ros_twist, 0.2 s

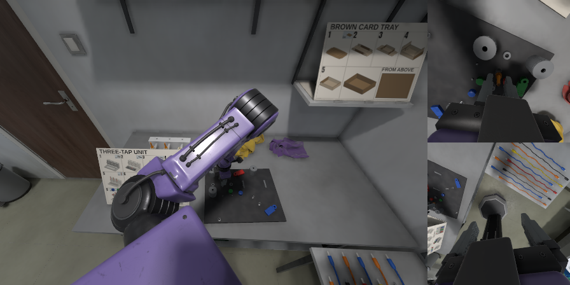R 392 -161 492, 0 0 -100, 0 -100 0, 94. L 392 380 65, 0 0 -100, 41 91 0, 26. Base. Head 53 45. Camera 99 65 783, 42 56 -71, 80 -60 0

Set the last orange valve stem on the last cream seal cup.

right_twist: {linear: {x: 0.000, y: 0.000, z: 0.000}, angular: {x: 0.00, y: 0.00, z: 0.00}}
right_gripper: {position: 0.094}
left_twist: {linear: {x: 0.000, y: 0.000, z: -0.002}, angular: {x: 0.00, y: 0.00, z: 0.00}}
left_gripper: {position: 0.000}
cmd_vel: {linear: {x: 0.000, y: 0.000}, angular: {z: 0.00}}
head: {pan: 0.00, tilt: 0.00}
